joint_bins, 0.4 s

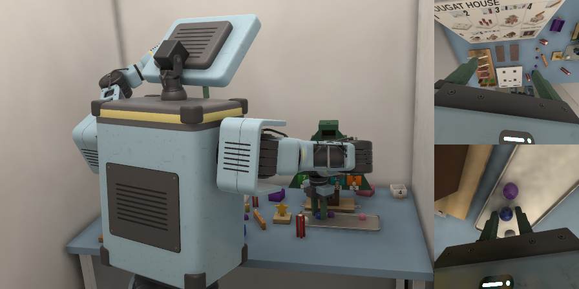R joints 82 30 -98 76 -99 72 -104, 510 -194 19, -1 0 -100, -47 -88 0, 34. L joints 120 44 -88 82 -76 110 -139, 480 296 415, 0 0 -100, 0 -100 0, 110. Torso joints 517. Base. Camera -937 -794 765, 78 55 -28, 55 -83 -8

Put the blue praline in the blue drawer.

128 128 128 128 128 128 128 73 128 128 128 128 128 128 128 255 128 128 128 128
